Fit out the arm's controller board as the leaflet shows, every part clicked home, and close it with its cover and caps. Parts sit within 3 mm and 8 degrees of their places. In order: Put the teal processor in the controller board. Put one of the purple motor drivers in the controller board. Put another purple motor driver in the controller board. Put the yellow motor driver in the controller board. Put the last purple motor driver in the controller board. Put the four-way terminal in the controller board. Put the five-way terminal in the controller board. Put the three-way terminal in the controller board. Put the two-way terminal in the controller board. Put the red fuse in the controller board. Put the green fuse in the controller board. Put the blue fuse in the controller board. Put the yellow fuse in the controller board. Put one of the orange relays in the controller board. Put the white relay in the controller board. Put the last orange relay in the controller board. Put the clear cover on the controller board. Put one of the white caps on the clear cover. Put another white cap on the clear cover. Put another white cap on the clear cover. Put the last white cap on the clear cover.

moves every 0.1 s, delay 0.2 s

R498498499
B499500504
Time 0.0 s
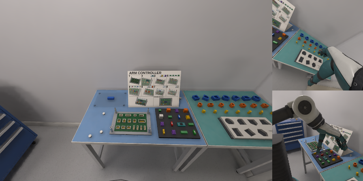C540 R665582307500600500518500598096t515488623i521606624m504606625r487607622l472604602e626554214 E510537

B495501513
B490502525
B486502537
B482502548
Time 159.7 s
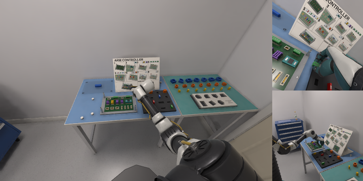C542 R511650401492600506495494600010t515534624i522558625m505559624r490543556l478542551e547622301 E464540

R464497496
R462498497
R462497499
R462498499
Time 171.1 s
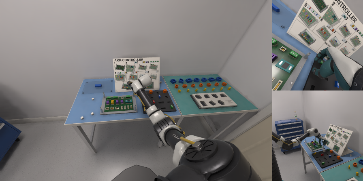C542 R514650409500600499491501600026t515527624i524567625m506567625r490540566l479539560e539616309 E464540

R515497512
R513498509
R508498505
R505498503
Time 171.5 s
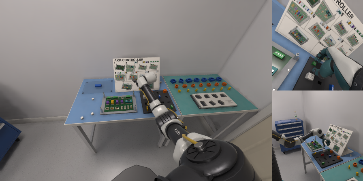C542 R522650417500600500491500600026t515527624i524567625m506567625r490540566l479539560e541611314 E464540

hold
hold
hold
Rt501499501i500502501
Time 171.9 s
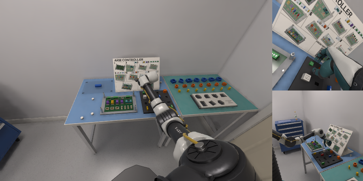C542 R525651419500600500491500600026t515527624i524567625m506567625r490540566l479539560e542609316 E464540

Rt500491502i499511502m499493496
Rt500477502i497525502m499481478
Rt500468499i495531499m499479462
Rt501471497i493526496m499487460
Rm500494475
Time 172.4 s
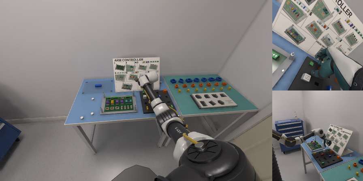C542 R525650419500600500491500600043t515512627i522586628m506552611r490540566l479539560e542610316 E464540

Rt500492498m501498491
Ri498502499m501499494
hold
Rt500511501i499488501
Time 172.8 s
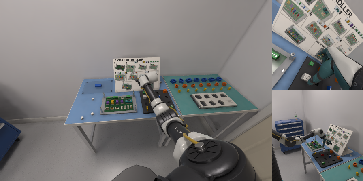C542 R525650419500600500491500600071t515489623i516605624m505543579r490540566l479539560e542610316 E464540

R499499499
R499500501t500514501i500487501
R499501502t500512500i500488500
R499502503t500512500i500487500
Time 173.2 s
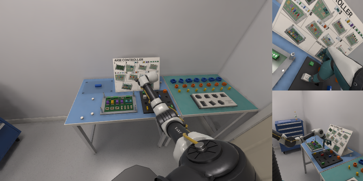C542 R525651419500600500491500600055t515498624i515594625m506543574r490540566l479539560e542610316 E464540

R499504503t500512500i500489500
R500505503t500511500i500488500
R500505503t500510500i500488500
R499504502t500509500i500495500
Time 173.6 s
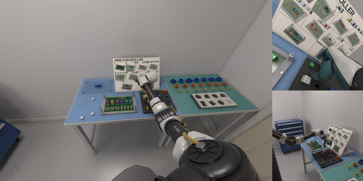C542 R524653421500600500491500600034t515513625i515579625m506543574r490540566l479539560e540608317 E464540

R499504501t500508500i500495500
R499505501t500506499i501490498m500500499r500500499l500500499
R500505501t500503500i500496500m500501500r499500500l501500500
R500504500t500509498i501491498m500500499r500500499l500500499
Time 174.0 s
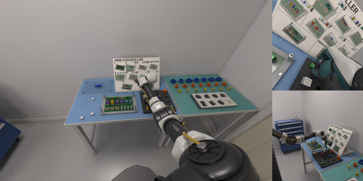C542 R524656422500600500491500600018t515524625i515570626m506543574r490540566l479539560e538607318 E464540

R501501499t501518495i502484495m500500497r500500497l500501498
R500500499t500499500i500503500m500500501r500500501l500500501
Ri499509502l500500501
Ri498512503m500500502r500500502
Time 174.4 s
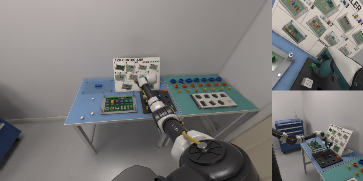C542 R524658423500600500491500600000t516536622i517555622m506543572r490540564l479539558e537607319 E464540

hold
hold
R500499498
R499501498499500500500
R499504498
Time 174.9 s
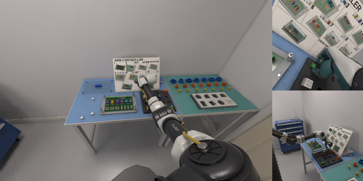C542 R524658423500600500491500600014t515526624i515567625m506543574r490540566l478539559e536606319 E464540

R499505498
R499506498
R499506498
R499505499
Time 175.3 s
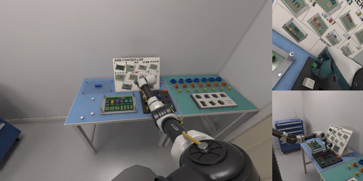C542 R524661423500600499491501600015t515526624i515567625m506543574r490540566l478539559e536606319 E464540

R500503499
R500500499
hold
hold
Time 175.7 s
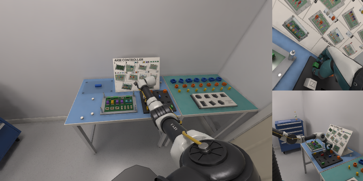C542 R524663423500600499491501600015t515526624i515567625m506543574r490540566l478539559e534606320 E464540

Rt500504500i500496500
hold
Rt500504500i500496500
Rt499504500i500496500
Ri500496500
Rt500503500i501496500
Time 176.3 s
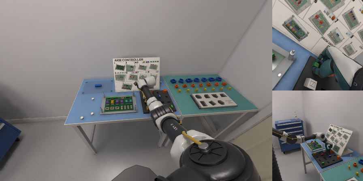C542 R524663423500600499491501600009t515529624i515564625m506543574r490540566l478539559e534606319 E464540

Rt500499500i500495500
Rt500501500i500499500
Rt501511497i501491497m500500499r500500499l501500499
Rt502521493i503483493m500500497r500500497l501500497
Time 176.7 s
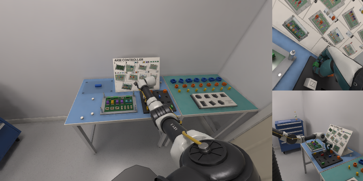C542 R524663423500600499491501600006t515531624i516560626m506543574r490540566l478539559e534606320 E464540

Rt503526490i504477490
Rm500500497r500500497l501500497
R500498499i504476489m500500497r500500497l501500497
Rm500500497
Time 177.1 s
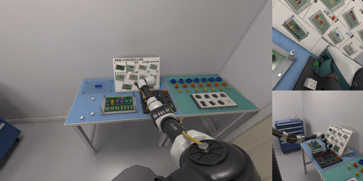C542 R524663423500600499491501600003t515533624i517558625m506543572r490540564l479539557e534606319 E464540

Rm500500497r500500497l500500498
Rt503525490m500500497r500501497l500500498
R500497498
R500495498m500500497r500501498l500501498
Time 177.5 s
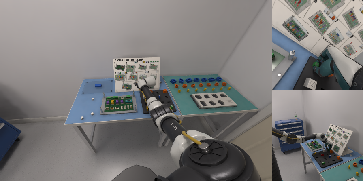C542 R524663423500600499491501600003t515533624i516558625m506544568r490540560l479539554e534605320 E464540

R500493499
R499492499
R499491498m500501498r499501499l500501499
R499492498
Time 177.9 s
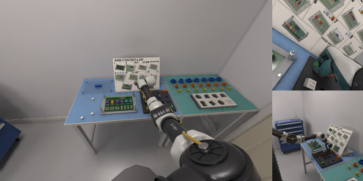C542 R524663423500600499491501600003t515533624i516558625m507544565r490541558l479540552e534606320 E464540

R500493498
R500491498r500501499l500501500
R500487498
R500482498
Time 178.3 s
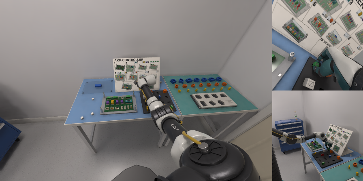C542 R524660423500600499491501600003t515533624i516558625m507545563r490542557l478541551e535606319 E464540

R497479496
R493480490500501500500
R487485482501501500500
R480491475502502500500
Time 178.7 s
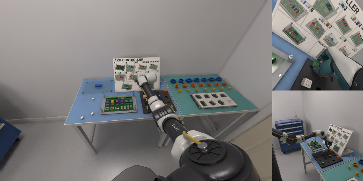C542 R523654423500600499491501600003t515533624i516558625m507545563r490542556l478542551e537606319 E464540

R476497470502502500500
R474500469502502501500
R474500469502502501500
R474499469502502501500
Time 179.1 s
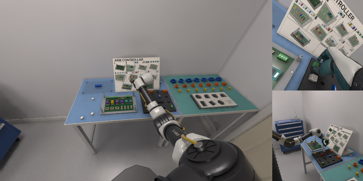C542 R516651414500600502493498600003t515533624i516558625m507545563r490542556l478542551e538614312 E464540

R473499474502502500500
R470499482501502500500
R467498493
R464498502
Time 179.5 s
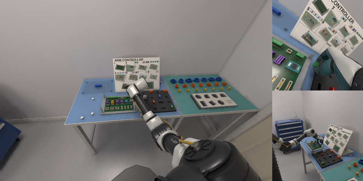C542 R506651403499600505496495600003t515533624i516558625m507545563r490542556l478542551e535622303 E464540

R462498508
R461498510
R464499508501500500500
R470502506
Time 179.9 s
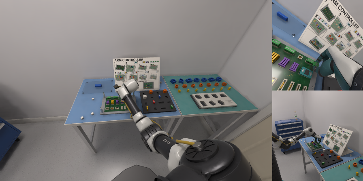C542 R492651403499600505497495600003t515533624i516558625m507545563r490542556l478542551e522620303 E464540

R478506503
R488511501
R496513499
R499509499
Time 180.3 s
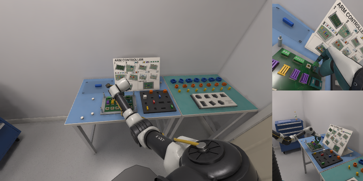C542 R479653407499600506497494600003t515533624i516558625m507545563r490542556l478542551e511615306 E464540

R500504499
hold
R500499498
hold
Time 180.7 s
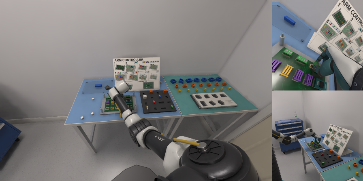C542 R478658407499600506497494600003t515533624i516558625m507545563r490542556l478542551e510614305 E464540

hold
R500499499
R499500498500498500500
R499500498500497500500
R499500498500497501500
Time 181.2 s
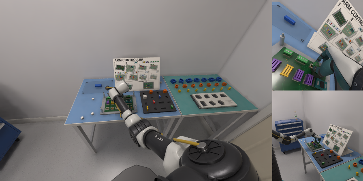C542 R478658407499600506497494600003t515533624i516558625m507545563r490542556l478542551e510615305 E464540

R499500499
R500500499501499500500
hold
R500499499
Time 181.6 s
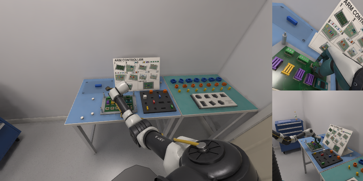C542 R477659406498600505494494600003t515533624i516558625m507545563r490542556l478542551e511615305 E464540

hold
R500499499
R500500499
hold
R500500499
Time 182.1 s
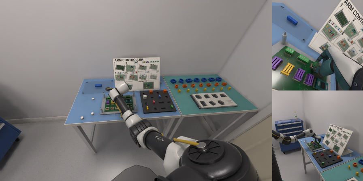C542 R477659407498600506493494600003t515533624i516558625m507545563r490542556l478542551e511615305 E464540

R499500499
R499501498
hold
R500502498
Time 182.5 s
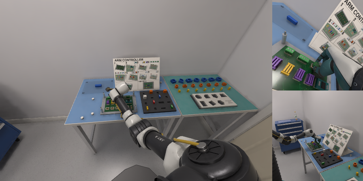C542 R477660407498600506494494600003t515533624i516558625m507545563r490542556l478542551e510615305 E464540

R500498499
hold
hold
hold
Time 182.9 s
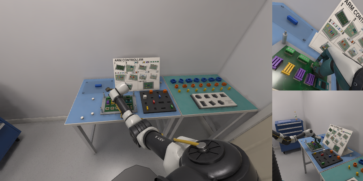C542 R477660407498600506494494600003t515533624i516558625m507545563r490542556l478542551e510615305 E464540

hold
hold
R500500499t504528488i505473487r500501499
R499502498t504529488i505472486
R499503498
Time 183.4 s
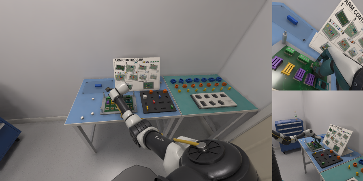C542 R477660407498600506494494600003t515533624i516558625m507545563r490542556l478542551e510615305 E464540

R500505498i505472486
R500503499
R500502499
R500503499
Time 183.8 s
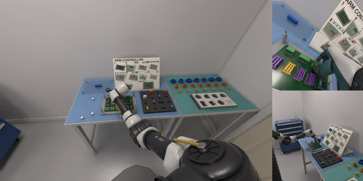C542 R477661407498600506494494600003t515534624i517558625m507545563r490543556l478542551e510615305 E464540

R500504499
R500505499
R500506499
hold
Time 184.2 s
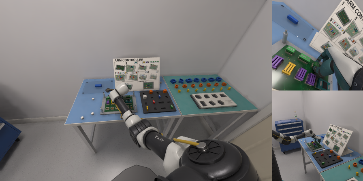C542 R477662407498600507494493600003t514534624i516558625m507545563r490543556l478542551e510615306 E464540

R500506499499500500500t506529487
hold
R500507498
hold
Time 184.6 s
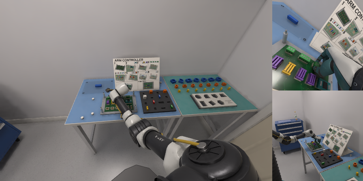C542 R477662408498600506494494600003t514534624i516558625m507545563r490543556l478542551e510615306 E464540

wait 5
R500504499
R500501499
R501499498
R501498498
R500496498
R500495498t506529488
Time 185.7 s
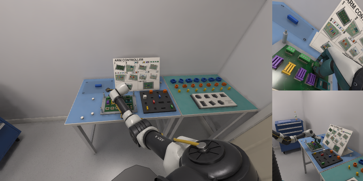C542 R477661407498600506493494600003t514534624i516558625m507545563r490543556l478542551e510615305 E464540

hold
hold
hold
hold
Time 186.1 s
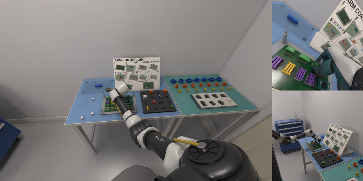C542 R477661406498600506493494600003t515534624i516558625m507545563r490543556l478542551e511615305 E464540

Rt504522491i504478490
Rt501508498i501492498
Rt500499500i500501500
Rt500497500i499503500
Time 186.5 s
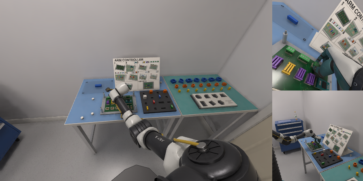C542 R477661406498600506494494600003t516534624i516558625m507545563r490543556l478542551e511615305 E464540

Rt500495500i499504500
Rt500493500i499507500m500500502r500498504l501498502
Rt500495500m500499507l501497503
Rt499498500m500499505r500498507l501498506
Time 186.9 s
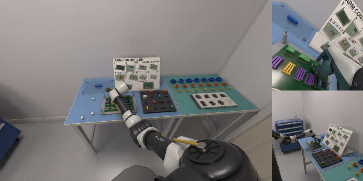C542 R477661406498600506494494600008t516530624i516562626m507545563r490543556l478542551e511615305 E464540

Rm500498505r500500504
Rm500499504r500500503l500500503
Rr500500502l500500502
Rr500500502l500500502
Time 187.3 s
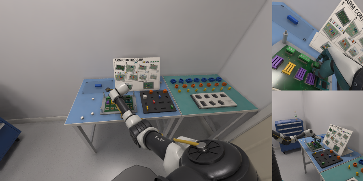C542 R477661406498600506494494600015t515526624i515568626m507543569r490541562l479539557e511615305 E464540

Rm500501502r500500502
Rr500500502l500500501
Rt500504500i500494500m499501502
R500499499
Rt500504500i500494499
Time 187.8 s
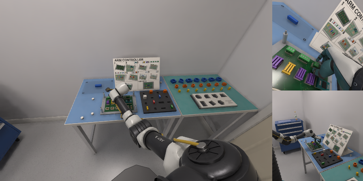C542 R477661406498600506494494600014t515526624i515568626m507543573r490541565l479539559e511615305 E464540

Rt500504500i501493499
Ri501494500
R500498499t500503500i500498500
Rt501505498i501495498
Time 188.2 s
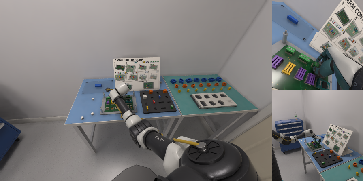C542 R477661406498600506494494600006t515531624i516560625m506544574r490541566l479539559e511615305 E464540

R500499499t502517494i503484493m500500497r500500498l500500498
R500501499t503527489i505474488r500500497l501500497
R500503499t503529488i505473486
R500505498i505473486m501500497r500500497l501501497
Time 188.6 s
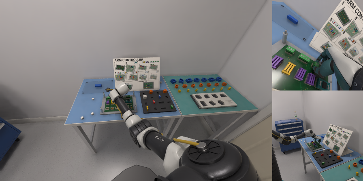C542 R477661407498600506494494600003t515533624i517558625m506544573r490541565l479539558e511615305 E464540

R500506498r500500497
R500506498m500500497l500500498
R500507498m500500497r500500497l500500498
hold
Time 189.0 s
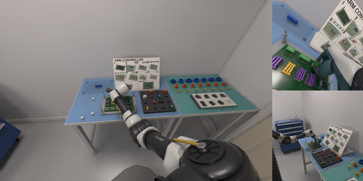C542 R477662407498600506494494600003t515533624i516557624m507544569r490541561l479540555e510615306 E464540

R500507498m500500497r500501497l500501498
R500508498
Rt504528488i505474487m500500497r500501498l500501498
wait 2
R500507498m500501498r499501499l500501500
hold
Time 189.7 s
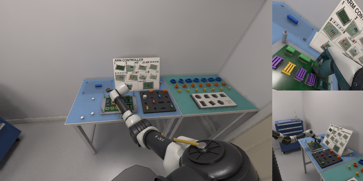C542 R477662408498600507494493600003t515533623i516557625m507544564r490542557l479541551e510615306 E464540

hold
R500505498
R500504498
R500502498
R500501498
R500500499
hold
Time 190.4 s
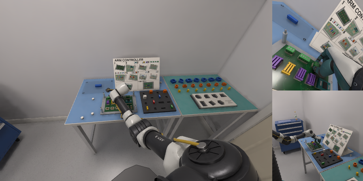C542 R477662407498600506494494600003t515533623i516558625m507545562r490542556l478542551e510615306 E464540

hold
R500498499
hold
hold
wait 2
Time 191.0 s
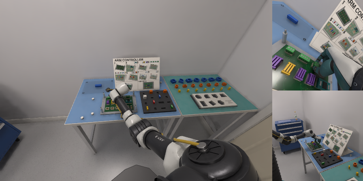C542 R477662407498600506494494600003t515533624i516557625m507545562r490542556l478542551e510615305 E464540

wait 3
Rt503521493i503481492
Rt501506498i501494498
Rt500499500i500501500
Rt500497500i500503500
Rt500495500i500505500m500500501r500500501
Rt500495500i499507500m500500502r500499504l500500503
Rm500499507l501498505
Rr501497504l500499503
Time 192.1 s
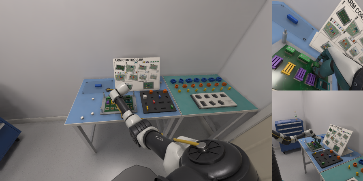C542 R477662407498600506494494600009t515529624i516561625m507545562r490542556l478542551e510615305 E464540

Rm500500505r500499505l501498504
Rm499501504r500499505l500499504
Rm500500502r500501503l501498503
Rm500500502r500500502l500500502
